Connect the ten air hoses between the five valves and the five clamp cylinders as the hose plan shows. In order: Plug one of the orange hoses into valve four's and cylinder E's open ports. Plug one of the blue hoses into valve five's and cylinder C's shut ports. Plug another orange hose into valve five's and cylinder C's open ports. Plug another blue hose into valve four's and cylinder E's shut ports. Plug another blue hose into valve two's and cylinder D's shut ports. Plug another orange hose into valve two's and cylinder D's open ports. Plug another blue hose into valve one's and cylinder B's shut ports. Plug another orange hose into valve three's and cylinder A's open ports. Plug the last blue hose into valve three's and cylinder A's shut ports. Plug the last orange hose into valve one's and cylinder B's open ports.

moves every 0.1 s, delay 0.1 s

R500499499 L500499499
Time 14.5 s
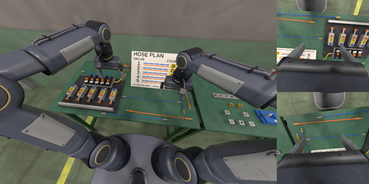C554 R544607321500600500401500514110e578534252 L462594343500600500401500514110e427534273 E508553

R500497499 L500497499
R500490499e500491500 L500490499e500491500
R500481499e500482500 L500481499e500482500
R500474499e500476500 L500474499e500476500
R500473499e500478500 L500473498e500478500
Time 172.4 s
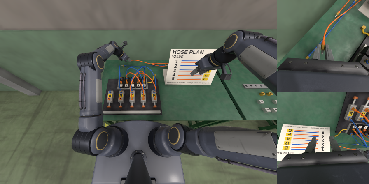C561 R581602339496596528401500485042e575532245 L475654423549580534557500418014e441576330 E500560

R500499499501500500500 L443521472505510493500
L443521472504510492500
L444520473504509492500
L451520475503508493500
R500500499 L459521479502507494500
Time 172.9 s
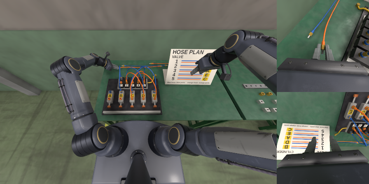C561 R581602339496595530401500485042e576532244 L447665409564570531543500410014e413581325 E500560

L467520484502506496500
L479517489501504497500
L488514493
L495510496
L498507498
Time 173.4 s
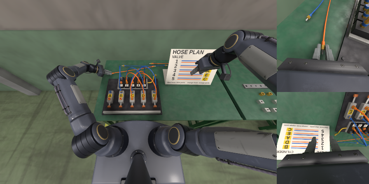C561 R581602339496595530401500485042e576532244 L432674402572564527535500406014e403592323 E500560

hold
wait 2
L501499499
hold
R501500499
R502500498
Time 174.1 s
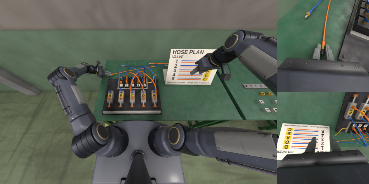C561 R581602339496595530401500485042e576532244 L431676401572565527535500406014e402593323 E500560

hold
hold
hold
L500499499501500500511
hold
hold
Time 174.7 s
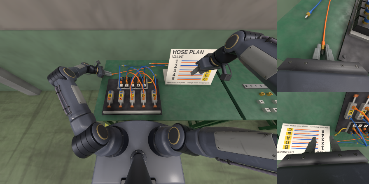C561 R581602339496595530401500485042e575532244 L431676401572564527535500406014e402593323 E500560

hold
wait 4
L499498499
R500501500499499500500 L496496498
R499503501498498500500 L493492496500502500500
R499505502497497499500 L491490494499504501500
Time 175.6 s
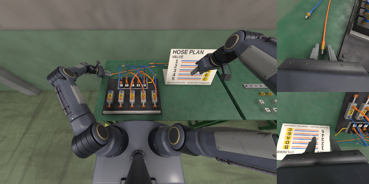C561 R581602339496596529401500485042e576532245 L430676401572564527535500406025e402593323 E500560

R498506504496496499500 L491488493499508502500
R498508505495495499500 L493488491499513504500
R497510505494494499500 L497490490499520507500
R497511506494493499500 L502491489499527509500
R497511506494493498500 L507494488499531511500
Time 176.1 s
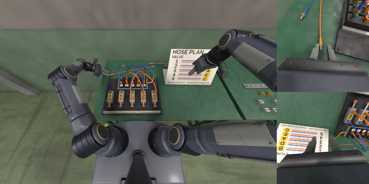C561 R580606341495598521403500477042e577532252 L426671398571569513517501401025e404593324 E500560

R497511506494493498500 L510497488501535512500
R497510506494494498500 L511497488503536512500
R497511505494494498500 L512498488504537512500
R497511505494493498500 L511497488505538512500
R497511505494493497500 L511497488507538511500
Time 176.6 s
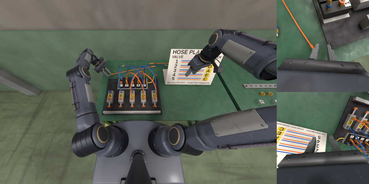C561 R578612345497599509406500466042e579533263 L430669392551583476457501410025e418599332 E500560

R497510506494493497500 L509495490508537509500
R497510506495493497500 L508492492508537506500
R496511506495493497500 L507488495506538504500
R496511506495494498500 L506483498504538503500
R496511506495493498500 L505478502503538501500
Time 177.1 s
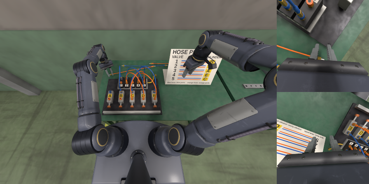C561 R576618349501600499411500454042e580535274 L435666388518592464410501457025e431590334 E500560

R496511506497492498500 L505475504501538500500
R495511507498492498500 L504473505499539500500
R494512507499491499500 L504472506499539501500
R494512507500491500500 L504472507499538501500
R494511506500491500500 L504471507499539501500
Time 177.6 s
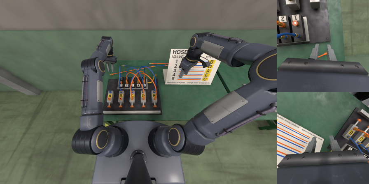C561 R574624352505600493419500442042e579538283 L437653391491592463403500525025e442587335 E500560

R494511506500491500500 L503471507499538501500
R493512507500490500500 L504470508499539501500
R494512506501491500517 L504472508499539501518
R494512506501491500500 L504473509499539501500
R494512506500491500500 L504479508498536503500
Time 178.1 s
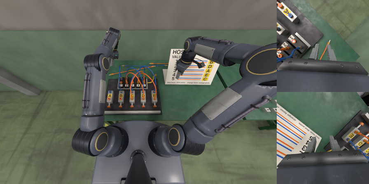C561 R571631356506600494430500429042e579541288 L440639396467592477441500581025e450578331 E500560

R493512507500490500500 L504490508498531506500
R493512507500490500500 L503505507498524510500
R494512507500491499500 L502519506498517514500
R494512507500491499500 L501533505498511517500
R493512507501491500500 L499545504498505519500
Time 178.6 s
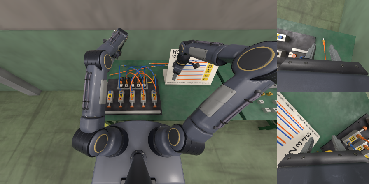C561 R568637360507600495443500418059e579544294 L441637400448585494487500599043e456572328 E500560

R494512506501491500500 L497549503498502518500
R494511505500491500500 L495546502499500515500
R494510505500492500500 L494538501500500511500
R495508505500493500500 L493531499500500507500
R496505503500495500500 L493521499
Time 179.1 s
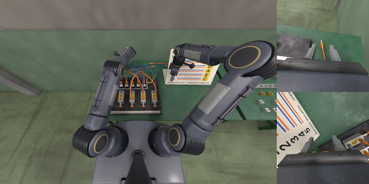C561 R565644364508600496456500410059e578547299 L440660402425566494492501600043e466593334 E500560

R497504502500496500500 L494514498500500501500
R498502501 L496507499
hold
R499499499
hold
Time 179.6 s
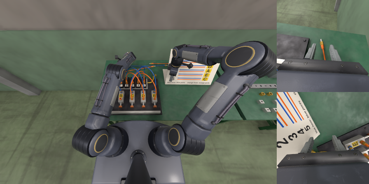C561 R564646365508600496462500407059e578548302 L438667402423564494492500600043e467598335 E500560

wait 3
R499499499
hold
hold
R499499499 L497503498500500500487
L493507498
L489513498
L487516498
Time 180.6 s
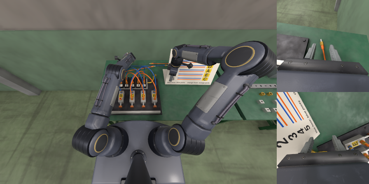C561 R564646365508600497462500408059e578548302 L436669402424564494492500600043e466599335 E500560

L489516498
L493514498
L496511498
L497506499
L498502499
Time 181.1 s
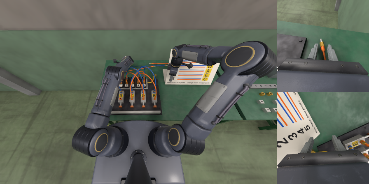C561 R564646365508600497462500408059e578548302 L433676402423564494492501600030e464603336 E500560

hold
L500499499501500500471
L500499499
hold
hold
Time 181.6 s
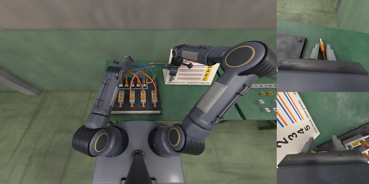C561 R564646365508600497462500408059e578548302 L432677402423564494492500600015e464603336 E500560

hold
hold
hold
hold
R498493502500499499500 L500496499500500499500
R497485506500497499500 L502491499500500498500
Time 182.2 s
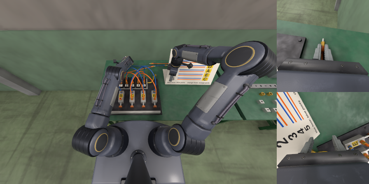C561 R564646365508600497462500408059e578548302 L432677402423564494492500600010e464603336 E500560

R494475511500495498500 L509485501500500494500
R493466515499494497500 L518480502501499490500
R490454522498492495500 L530473505502498483500
R489447525498490495500 L541470506502498477500
R489448525499490495500 L551469508502498471500
